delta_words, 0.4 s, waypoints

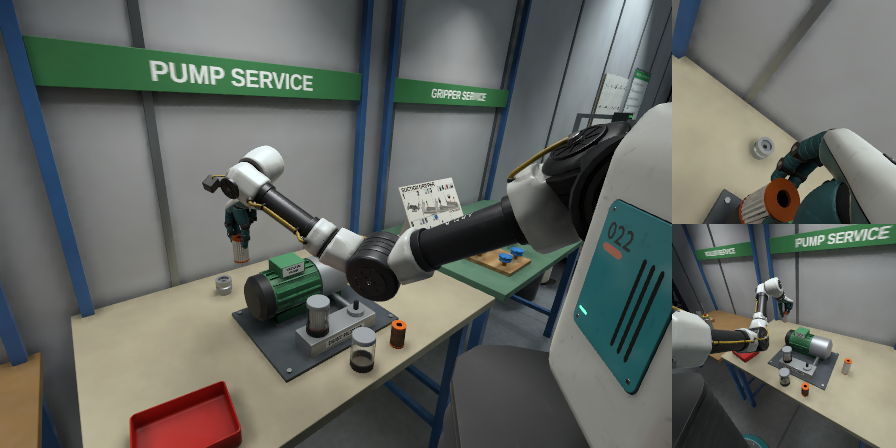R -223 326 737, 0 100 0, -63 0 77, 29, tips 15 24 124, 25 68 125, 6 68 125, -10 43 56, -22 42 51. Base. Camera 593, 1 35 94, 100 -4 0

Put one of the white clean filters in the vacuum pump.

R near 2 tipaway 0 close 14t503526492i498486496m500489495r500500500l501499501 B419472463
